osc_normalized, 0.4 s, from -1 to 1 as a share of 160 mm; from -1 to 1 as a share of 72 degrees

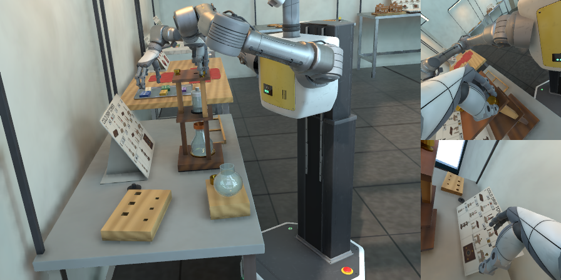R 441 -520 316, 0 0 -100, 92 39 0, 89, tips 10 -1 133, 26 104 135, 7 104 135, -11 44 71. L 343 -180 404, 0 0 -100, 64 77 0, 17, tips 16 -34 134, 26 -66 136, 6 -68 135, -11 -44 69. Base. Camera 1035 1279 727, -41 -84 -35, -89 46 -7

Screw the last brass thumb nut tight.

[0.000, 0.000, 0.000, 0.000, 0.000, 0.000, -0.71, 0.000, 0.000, 0.000, 0.000, 0.000, 0.000, 0.000, 0.000, 0.000, 0.000, 0.000, 0.000, -0.002, 0.001, -0.019, 0.000, 0.001, -0.242, 0.97, -0.004, 0.001, 0.002, -0.001, 0.012, -0.003, 0.001, 0.007, 0.001, 0.000, -0.001, -0.028, 0.000, 0.000, 0.000]
